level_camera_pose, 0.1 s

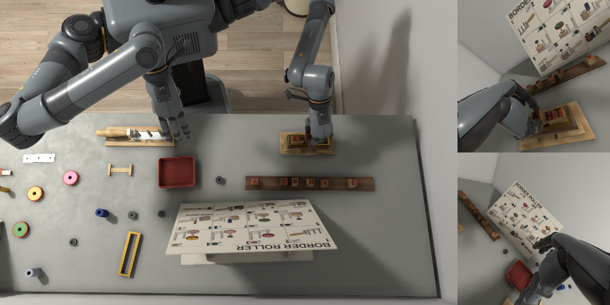R -143 833 326, 0 100 0, 25 0 -97, 96, tips 17 -13 122, 29 106 123, 6 107 125, -18 107 121. L 257 1028 326, -1 100 -2, -29 2 96, 6, tips 18 -30 123, 25 -60 125, 6 -45 64, -14 -43 56. Base. Camera 1107, -1 97 26, 100 1 0
R464708331500600500525500403096t500500500i500500500m500500500r500500500 L564757331499600498471502596006t500500500i500500500m500500500r500500500 B500500500

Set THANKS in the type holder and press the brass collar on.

L564758331499600498471502596000t503488497i499513495
